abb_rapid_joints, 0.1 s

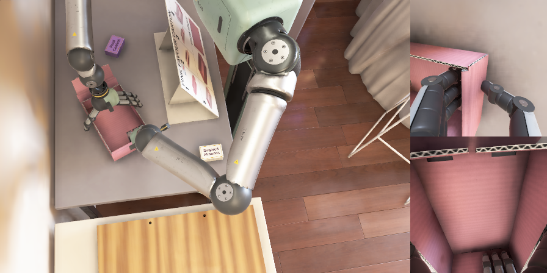R joints 79 21 -106 92 -62 -2 -26, 468 -30 34, -9 18 -98, -99 -12 7, 126, tips 0 -102 125, 23 102 128, 0 100 131, -23 100 130. L joints 68 47 -98 113 -53 -16 63, 422 106 32, 4 -35 -94, -9 93 -35, 10, tips 0 12 141, 23 -17 146, 0 -17 146, -23 -17 146. Torso joints 815. Base. Camera 534 605 1285, -24 -31 -92, -89 45 8
T_ROB_R: MoveAbsJ [79.4,21.1,-106.5,92.4,-62.0,-2.5,-26.3], vmax, fine, tool0;
T_ROB_R: g_MoveTo 126.1;
T_ROB_R: Set_thumb [0.0,-102.2,124.8];
T_ROB_R: Set_index [23.0,102.4,128.4];
T_ROB_R: Set_middle [0.0,99.8,130.5];
T_ROB_R: Set_ring [-23.0,100.0,130.4];
T_ROB_L: MoveAbsJ [67.7,46.6,-98.2,113.3,-52.7,-15.9,63.0], vmax, fine, tool0;
T_ROB_L: g_MoveTo 10.4;
T_ROB_L: Set_thumb [0.0,11.6,140.9];
T_ROB_L: Set_index [23.0,-16.7,145.9];
T_ROB_L: Set_middle [0.0,-16.6,145.9];
T_ROB_L: Set_ring [-23.0,-16.6,146.0];
Set_torso [815.0];
Set_base [0.0,0.0,0.0];

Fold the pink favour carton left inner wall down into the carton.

T_ROB_R: MoveAbsJ [79.0,21.0,-106.7,92.0,-61.6,-2.5,-26.7], vmax, fine, tool0;
T_ROB_R: g_MoveTo 125.8;
T_ROB_R: Set_thumb [0.0,-100.8,126.6];
T_ROB_R: Set_index [23.0,100.5,130.1];
T_ROB_R: Set_middle [0.0,98.1,132.0];
T_ROB_R: Set_ring [-23.0,100.0,130.9];
T_ROB_L: MoveAbsJ [68.4,45.5,-98.3,113.3,-54.5,-16.7,64.7], vmax, fine, tool0;
T_ROB_L: g_MoveTo 0.0;
T_ROB_L: Set_thumb [0.0,-7.8,130.8];
T_ROB_L: Set_index [23.0,-3.4,140.6];
T_ROB_L: Set_middle [0.0,-3.2,140.6];
T_ROB_L: Set_ring [-23.0,-2.7,139.7];
Set_base [0.0,0.2,0.0];
